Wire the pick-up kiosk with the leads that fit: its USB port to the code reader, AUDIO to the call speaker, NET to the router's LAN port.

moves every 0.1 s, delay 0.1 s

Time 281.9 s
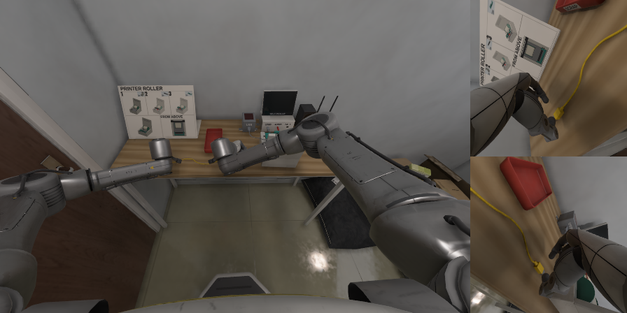C547 R507655390553585500500501600019t516525623i517575624m506547580r489543571e555570336 L401655392447585500501500400019t516474622i517425624m506453580r489457571e373586300 E497548

Rt500503500 Lt500501500i501506499
Rt500498499i501496499 Lt500500501i500501500
Rt500503499i501493498m501500498r500500498 Lt500498500i500502500
Rt500502500i500500499m500501500r500500501 Li499499500
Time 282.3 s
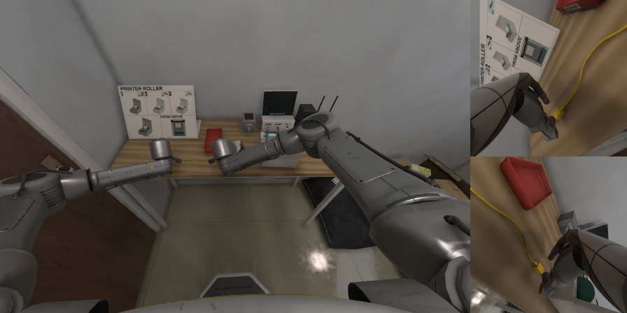C547 R507655390553585500500501600016t516526622i518571623m506547580r489543571e555570336 L401655392447585500501500400017t516473623i518428623m506453580r489457571e373586300 E497548

Ri499502500r500500501 Li500499500
Rr500500501
Ri500501501
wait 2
R502501500 L501501498500499500500
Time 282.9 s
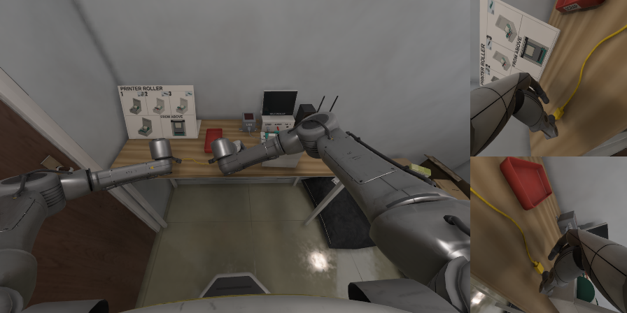C547 R507655390553585500500501600015t516529622i518573624m506547580r489543571e555570336 L401655392447585500501500400015t516471622i518427624m506453580r489457571e373586300 E497548

R503503501 L500503498
R504506501 L499505498500498500500
R504508501 L498506499500498500500
R504508501500501500500 L498508499500498500500
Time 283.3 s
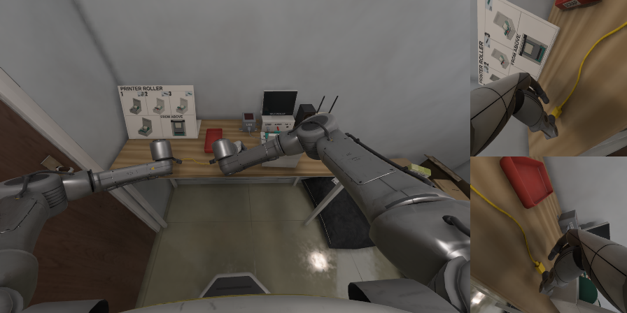C547 R508657391553585499500501600015t516529622i518573624m506547580r489543571e555572336 L400658391448585498503500400015t516471622i518427624m506453580r489457571e373587299 E497548

R503508500 L498508498
R503509499e495505499 L499507498
R503508499 L499507498
R502505499 L499505498e504501503
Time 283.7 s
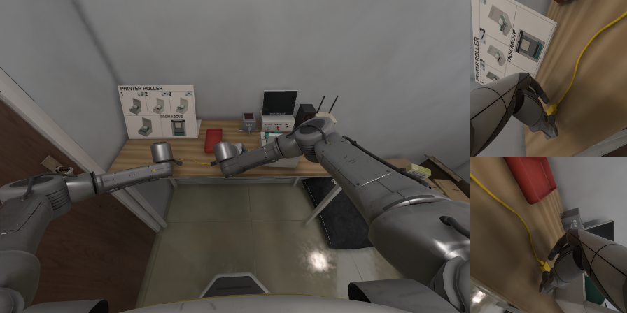C547 R509661391553585499501501600015t516529622i518573624m506547580r489543571e554574335 L399661391448585498504500400015t516471622i518427624m506453580r489457571e374589299 E497548

R502504499 L500503499
R502502499
L501500499
R501499499
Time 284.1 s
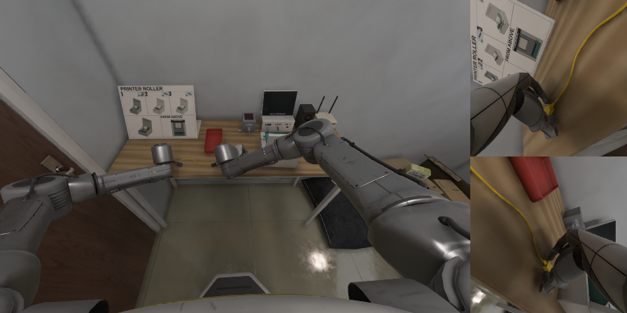C547 R509663391553585499501501600015t516529622i518573624m506547580r489543571e554575335 L399663391448585498504500400015t516471622i518427624m506453580r489457571e375589299 E497548

hold
Rt500502500i500498500 Lt500498500i500502500
R501499498t501505500i500495500 L501499499t501495500i500505500
Rt501505500i500495500
Rt501505500i501494500 Lt501495500i501505500
Rt501505500i501494500 L501499499t501495500i501505500
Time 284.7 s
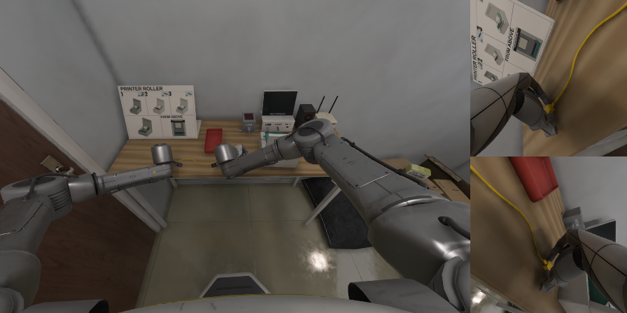C547 R509663391553585499501501600009t517533622i518569624m506547580r489543571e554575335 L399663391448585498504500400009t517467622i518431624m506454579r489457571e375589299 E497548

Rt501505500i501494500 Lt501495500i501505500
Rt500502500i500497500 Lt501495500i500505500
Rt501506498i501493497m500500499r500500499 Lt500498499i500503498
Rt501512495i502487493m500500496r500500497 Lt501491497i502510495m500499498r500500498
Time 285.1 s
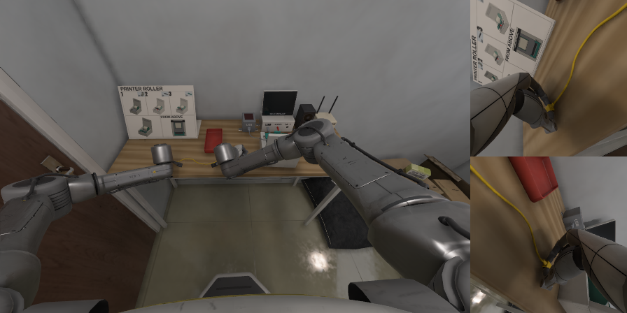C547 R509663391553585499501501600004t517536623i519565625m506547580r489543571e554575335 L399663391448585498504500400003t517463623i519434625m506454579r489457571e375589299 E497548

Rt502517493i503482490r500500497 Lt501486494i503515492m501500496r500500497
Rt502517494i503484491m500500497r500500497 Lt500491497i501509496r500500497
Rt501518493i503484491m500500497r500500497 Lt500494498i500506498m500500497r500500497
Rt501518493m500500497r500500497 Lt500494498m500500497r500500497
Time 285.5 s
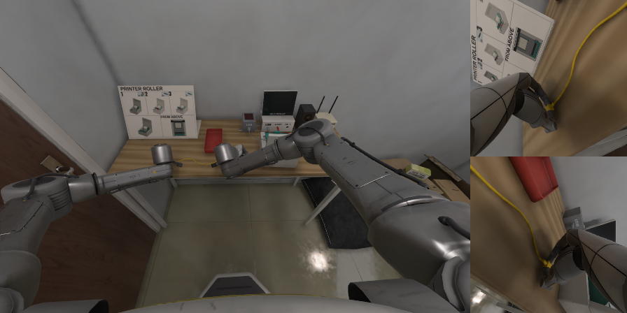C547 R509663391553585499501501600002t517537622i519563623m506547576r489543568e554575335 L399663391448585498504500400002t518462622i519435623m507453576r489457568e375589299 E497548

Rt501518493m500500497r500500497 Lt500493498m500500497r500500497
Rt501518493m500500497r500501497 Lt500493498i501507497m500500497r500499497
Rt501518493i503484492m500500497r500501497 Lt500493498m500500497r500499497
Rt501518493m500500497r500501497
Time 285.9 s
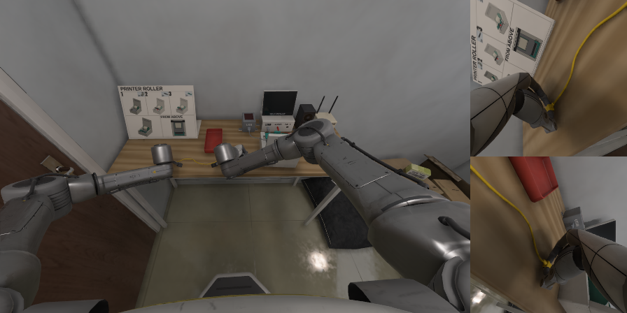C547 R509663391553585499501501600002t517537622i519564623m507547571r489544564e554575335 L399663391448585498504500400003t518463622i518435624m507453572r489456564e375589299 E497548

Rt501518493m500501497r500501498 Lt500493498m500499497r500499497
Rt501518493r500501498
Rt501518493r500502499
Rt501518493 Lt500493498m500499499r500498499
R501498499t501518493 L501497499t500493498
R499491499t501518493 L503491499t500493498
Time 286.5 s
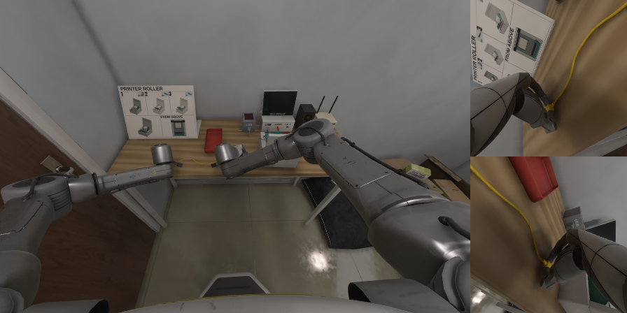C547 R509663391553585499501501600003t517537622i519564623m507548568r489547560e554575335 L399663391448585498504500400003t518463622i518435623m507452568r489454560e375589299 E497548

R497482498500499500500t501518493 L505483499t500493497
R494473497500495500500t501518493 L509477499500504500500t500493497
R490468496500491500500t501518493 L512473498500509500500t500493498
R488463494500489500500t501518493e506474506 L516472496500512500500t500493498
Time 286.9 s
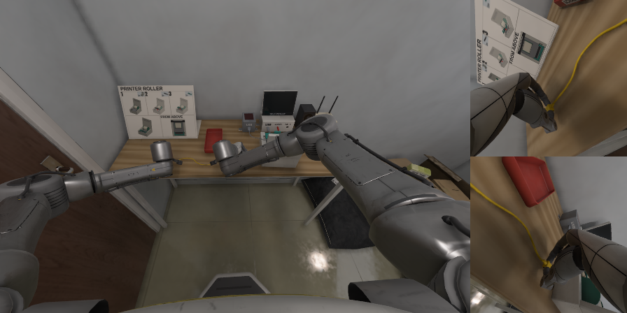C547 R507655390553585502496501600003t517537622i519564623m507548568r489547561e557569337 L401656391448585500500500400004t518463622i518435623m507451568r489453560e372585299 E497548

R487463492500487500500t501518493 L519473494500513500500t500492498
R488464491500487500500t501518493 L521476493500514500500t500490497i502509496
R489466491500487500500t501518493e508475504 L522478493500514500500t500489496i502511495e492485500
R493467491500487500500t501518493 L521478493500514500500t500487495i502513494
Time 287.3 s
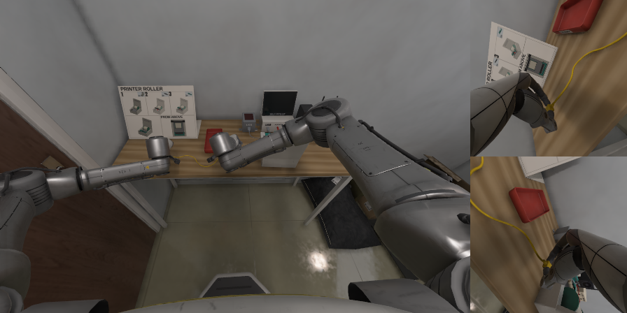C547 R501640388552585512477500597003t517537622i519564623m507548568r489547561e561557339 L409646389448585511480500402003t518462622i519435624m507451568r489453560e367579298 E497548

R497469492499486500500t501518493 L520477493500514500500t501486494i503514493
R500470492499486500500t501518493 L520477492499514500500t501484494i503516492
R502470493500486500500t501518493e518476499 L519477492499514500500t501484494
R504472493500486500500t501518493 L518477492500514500500t501483494
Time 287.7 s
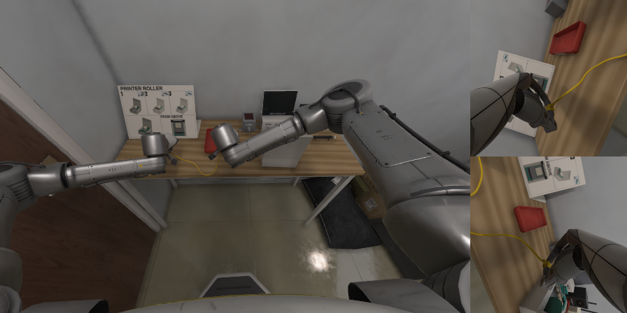C547 R499626385549584523457500590003t518537622i519564623m507548568r489547561e568546339 L417636386451585521460500408003t518462622i519436623m507451568r489453560e364572297 E497548

R504472494500486500500t501518493 L518478492500514499500t501483493i503516492
R503473494499486500500t501518493 L518478494500514499500t501483493
R503475494499485500500t501518493 L518479495500514500500t501483493
R504477495500485501500t501518493e520481494 L517479494500514500500t501483493e497481501
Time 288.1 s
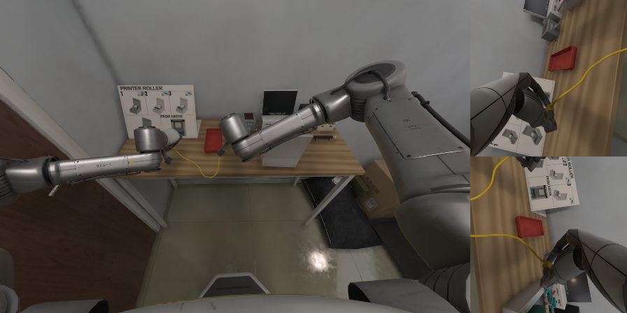C547 R500615384543584532439501579003t518537622i519564623m507548568r489547561e577537337 L425627384457585531442500419003t518462622i519436623m507451568r489453560e361566296 E497548

R504479495500486501500t501518493 L517478494500514500500t501485494i503514493
R504481495500486500500t501518493 L517479493499514500500t500487495i502512494
R504484495500486500500t501518493 L517480492499514499500t501486495i503514494
R505484496499485501500t501518493 L518480492500514499500t501484494i503515493
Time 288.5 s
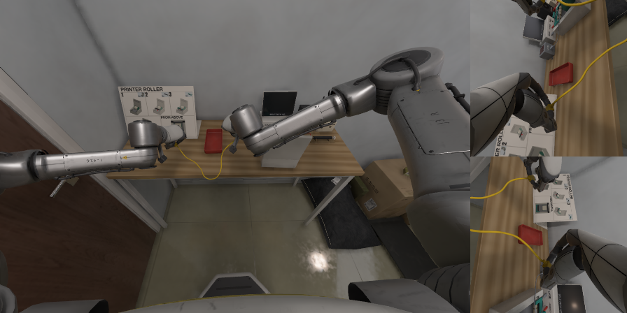C547 R500608382535584541423500564003t518537622i519564623m507548568r489547561e586532333 L432620382464585539426500432003t518462622i519436623m507451568r489453560e359559296 E497548

R505486495499485501500t501518493 L518480492500514500500t501483493i503516492
R506487495500486500500t501518493 L518480493500514500500t500485494i501514493
R506488495500486500500t501518493 L517480495500514500500t500488495i500512494
R507488496500485500500t501518493 L516480495500514499500t500486494i502514493
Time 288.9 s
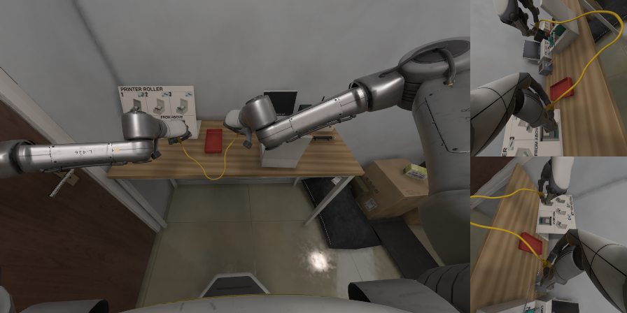C547 R502602381525584548411500546002t518537622i519564623m507548568r489547561e594527329 L439611379473585546414500449003t518462622i519436623m507451568r489453560e358552296 E497548

R508489497499485501500t501518493 L516480495499514499500t501484494i503515493
R509490497499486501500t501518493 L516480494499514500500t501483493i503516492
R510491496500486500500t501518493e513486489 L516479494500514500500t501483493
R510493496500485500500t501518493 L515480493500514500500t501483493
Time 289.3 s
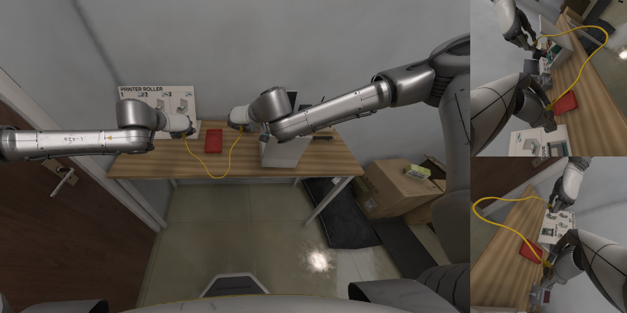C547 R504598380514584552403500526002t518537622i519564623m507548568r489547561e601522324 L446603377483585550405500468003t518462622i519436623m507451568r489453560e359543297 E497548

R509494497500486500500t501518493 L515482493500514500500t501483493
R508496497499489501500t501518493 L512486495499511500500t501483493
R506497498499492500500t501518493 L509490497499508499500t501483493
R503498499500496500500t501518493 Lt501485494i503514493
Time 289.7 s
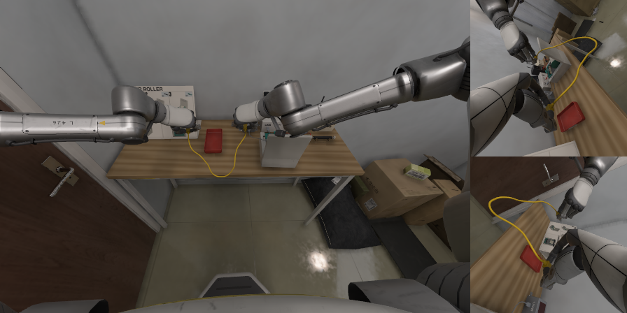C547 R507596379504585553400500508002t518537622i519564623m507548568r489547561e605517320 L451597375493585552401500486003t518462622i519436623m507451568r489453560e360535298 E497548

Rt501518493 L501498499500501500500t500490496i502509496
Rt501518493 Lt499492497i501507497
Rt500518493 Lt500492497
Rt500518493 Lt500492497
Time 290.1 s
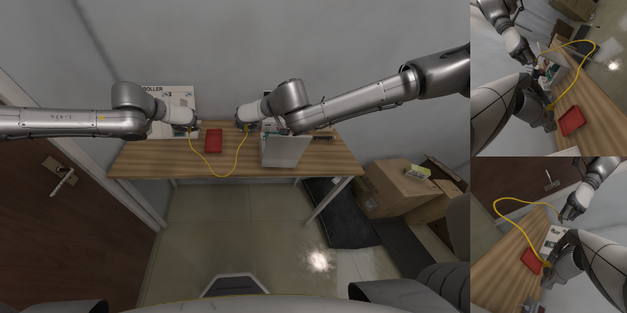C547 R507595379503584554400500505002t518537622i519564623m507548568r489547561e605517320 L452596375494585552401500488003t518462622i519435623m507451568r489453560e360534298 E497548

Rt500518493 L501499498t499492497
Rt500518493 Lt499492497
Rt500518493 L500499498t499492497
Rt500518492 L500499498t499492497
Rt500518492 Lt499492497
Rt500518493 Lt499492497
Rt500518493 Lt499492497
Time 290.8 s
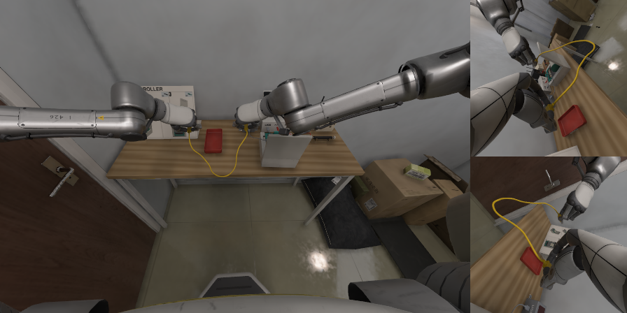C547 R507595379503584554400500505002t518537622i519564623m507548568r489547561e605517320 L452596375494585552401500488003t518463622i519435623m507451568r489453560e360534298 E497548

Rt500518493 Lt499492498 B502500500
Rt500518492 Lt499492498 B508500500
Rt500518492 L501500499t499492497 B516500500
Rt500518492 Lt499492497 B525500501
Rt500518493 Lt499492497 B532500501
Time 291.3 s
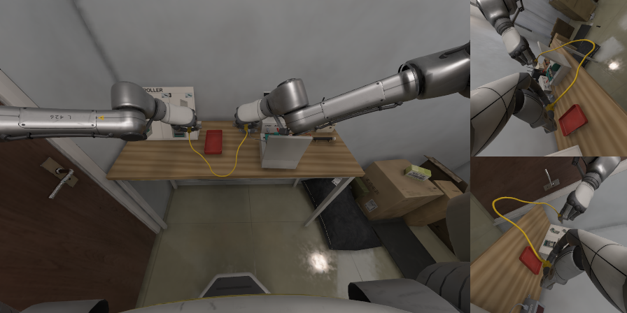C547 R507595380503584554400500505002t518537622i519564623m507548568r489547561e604518323 L452596375494585552401500488003t518463622i519435623m507451568r489453560e360534301 E497548

Rt500518493 Lt499492497 B539500501
Rt500518493 Lt499492497 B544500501
Rt500518492 Lt499492497 B548500501
Rt500518492 Lt499492497 B550500501
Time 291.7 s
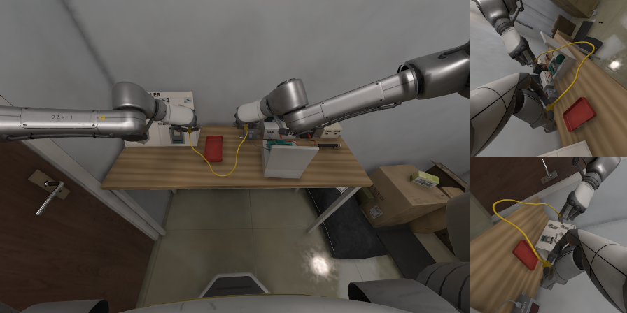C547 R507596380503584554400500505002t518537622i519564623m507548568r489547561e605517323 L452596375494585552401500488003t518463622i519435623m507451568r489453560e360534301 E497548

Rt500518493 Lt499492497 B550500501
Rt500518493 Lt499492497 B548500501
Rt500518493 Lt499492498 B546500501
R501498497t500518492 Lt499492498 B542500501
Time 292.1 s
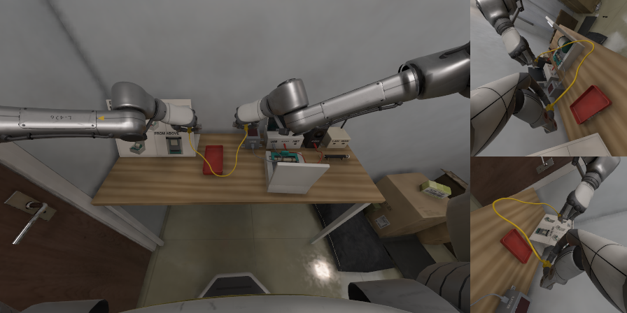C547 R507596379503584553400500505002t518537622i519564623m507548568r489547561e605517322 L452596375494585552401500488003t518463622i519435623m507451568r489453560e360534299 E497548

Rt500518492 Lt499492497 B536500500
Rt500518493 Lt499492497 B529500500
Rt500518493 Lt499492497 B521500501
Rt500518493 Lt499492497 B512500501
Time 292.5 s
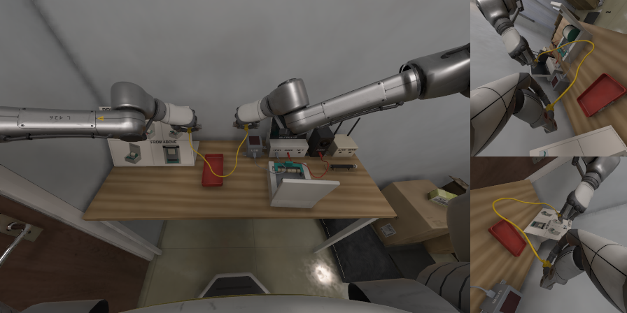C547 R508596379503584553400500505002t518537622i519564623m507548568r489547561e605517319 L452596374494585552401500488003t518463622i519435623m507451568r489453560e360534297 E497548

Rt500518492 Lt499492497 B504498500
Rt500518492 Lt499492497 B502492500
Rt500518493 Lt499492497 B504481500
Rt500518493 Lt499492497 B507469500
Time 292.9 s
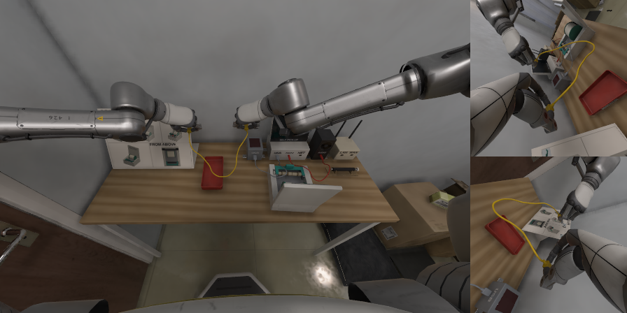C547 R508595379503584554400500505002t518537622i519564623m507548568r489547561e608517321 L452596374494585552401501488003t518463622i519435623m507451568r489453560e363534299 E497548

Rt500518493 Lt499492498 B509458500
Rt500518492 Lt499492498 B510449499
Rt500518492 Lt499492497 B512442499
Rt500518493 Lt499492497 B513438500
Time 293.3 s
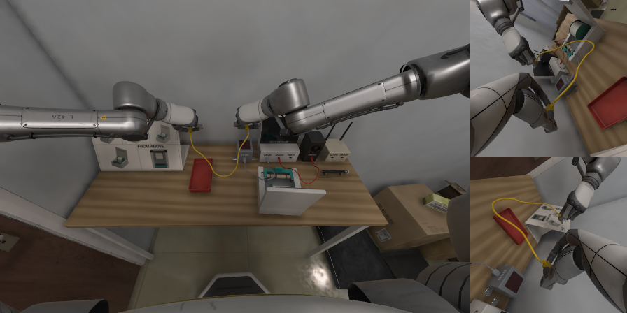C547 R508596379503585553400500506002t518537622i519564623m507548568r489547561e609517320 L453596375494585552401500488003t518463622i519435623m507451568r489453560e364534299 E497548

Rt500518493 Lt499492497 B514435500
Rt500518493 Lt499492497 B514435500
Rt500518492 Lt499492497 B514436500
Rt500518492 Lt498492497 B513440500
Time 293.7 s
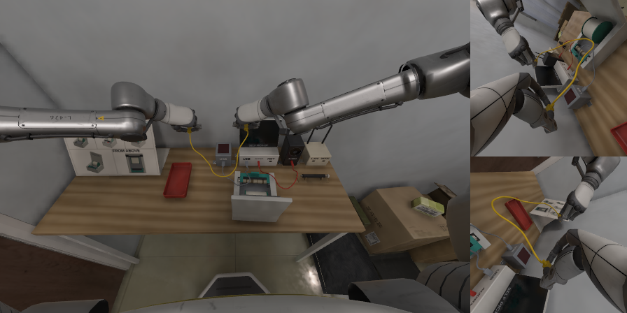C547 R507595379503584554400500505002t518537622i519564623m507548568r489547561e608517321 L452596375494585552401500488003t518463622i519435623m507451568r489453560e364534299 E497548

Rt500518493 Lt498492497 B511446499
Rt500518493 Lt498492497 B509454499
Rt500518493 Lt498492497 B508463500
Rt500518492 Lt498492498 B506474500
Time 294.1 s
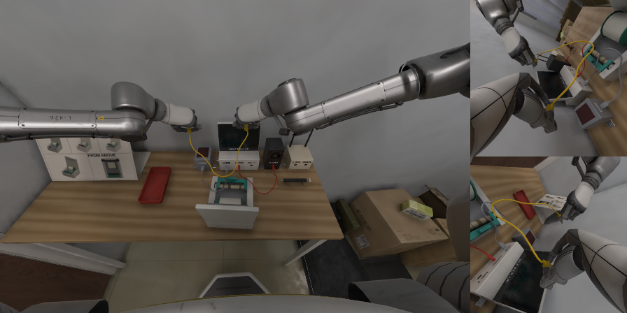C547 R507596379503584553400500505002t518537622i519564623m507548568r489547561e605517320 L451596374494585552401500488003t518463622i519435623m507451568r489453560e360534298 E497548

Rt500518492 Lt498492498 B503486500
Rt500518493 Lt498492497
Rt500518493i503484493 Lt498492497
Rt500518493 Lt498492497
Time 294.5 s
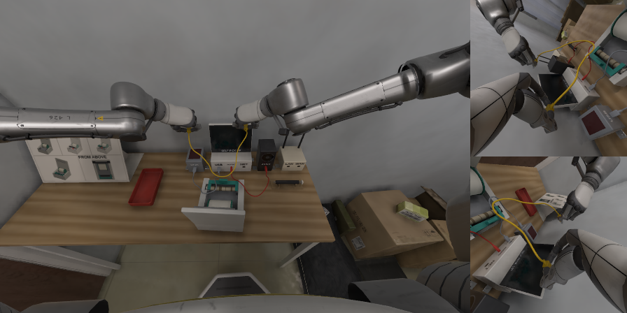C547 R507596379503584553400500505002t518537622i519564623m507548568r489547561e604517320 L451596374494585552401500488003t518463622i519435623m507451568r489453560e359534297 E497548

Rt500518492 Lt498492497
Rt500518493i502484492 Lt498492497
Rt500518493 Lt498492497
Rt500518493 Lt498492497
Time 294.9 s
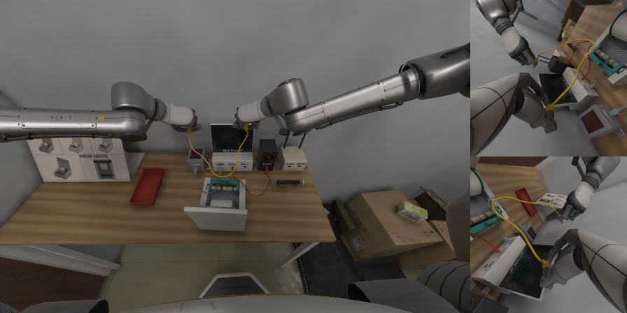C547 R508595379503584554400500505002t518538622i521564624m507548568r489547561e605517320 L452596375494585552401500488003t518463622i519435623m507451568r489453560e360534298 E497548

Rt500517493 Lt498492497
Rt500517493 Lt498492497
Rt500517493 Lt498492497
Rt500517493 Lt498492498
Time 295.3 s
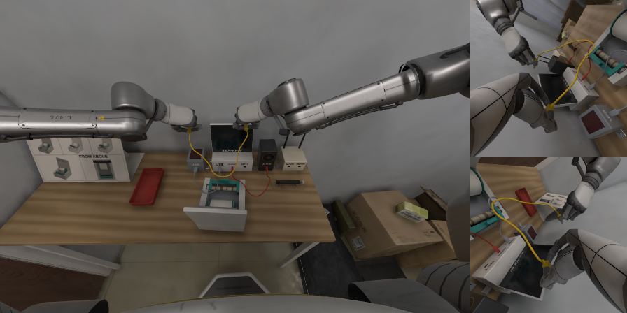C547 R508595379503584554400500505002t518538622i521564624m507548568r489547561e605517320 L452596375494585552401500488003t518463622i519435623m507451568r489453560e360534298 E497548

Rt500517493 Lt498492498
R505500498t500517493 L506499499t498492497
R515500496t501517493 L515500499t498492497
R527503494500500501500t501517493 L527502498500501500500t498492497
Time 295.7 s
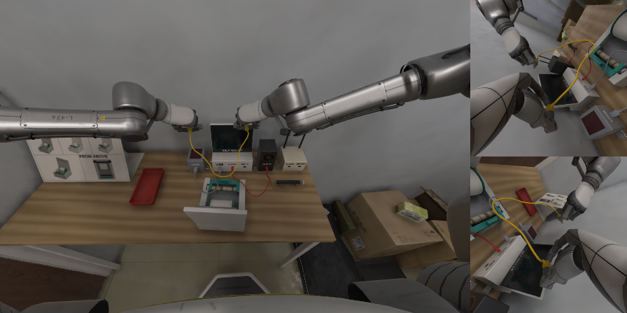C547 R510596379503584554400500505002t518538622i521564624m507548568r489547561e607517318 L455596375494585552401501488003t518463622i519435623m507451568r489453560e362535299 E497548

R539506492t501517493 L538504498500502499500t498492497
R545509491500500502500t501517493 L544507498500502499500t498492497
R545511492t501517493 L544510497500502499500t498492497
R541513493499501501500t501517493 L542512495500502500500t498491497i502508497
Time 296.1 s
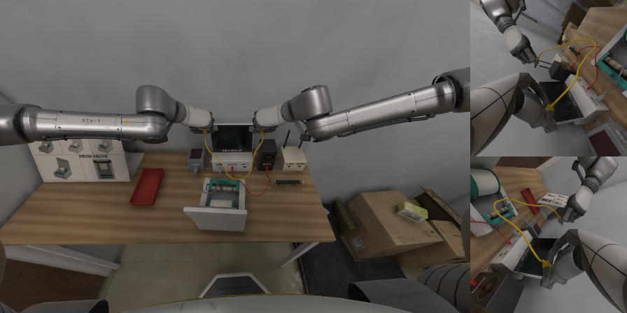C547 R527599376501584554400498505002t518538622i521564624m507548568r489547561e620520308 L471599374496586552400501491003t518463622i519435623m507451568r489453560e370542310 E497548

R537514494499501501500t501517493 L539514495501502499500t498492497
R534516493t501517493 L536516496501502499500t498492497
R533519493499500501500t501517493 L534518496500502499500t498491497
R533520493t501517493 L533519496500502499500t498492498
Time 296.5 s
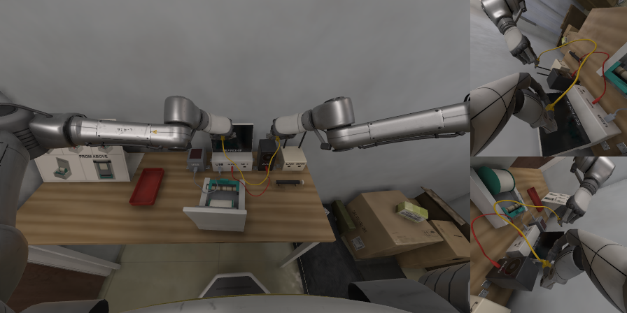C547 R542606373500585553400496506002t518538622i521564624m507548568r489547561e629524298 L487606373498586552400502493003t518462622i520435624m507451568r489453560e381552318 E497548

R532522493500501501500t501517493 L531522495500502499500t498490497i501509496
R531525494500501501500t502517493 L529524494500502499500t498491497i501508496e523525510
R531529495500500502500t502517493 L528528493500503499500t498490496i501510495
R528532494t502517493 L525532492501503498500t498490497i501509496
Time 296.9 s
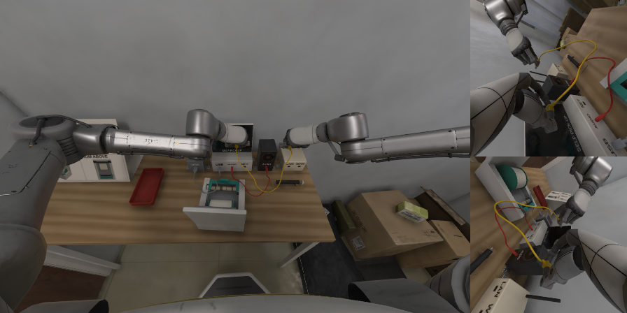C547 R556618371498585553400494507002t518538622i521564624m507548568r489547561e635533291 L500618371501586551400503497003t518462622i519435623m507451568r489453560e391563323 E497548

R523535493500501501500t502517493 L521535492501502498500t498490497i501510496
R516536493500501501500t502517493 L514537492t499488496i502512495
R509537493t502517493 L507538492500501499500t499486495i503513494
R504534494500500500500t502517493 L503536492t499484494i503515493
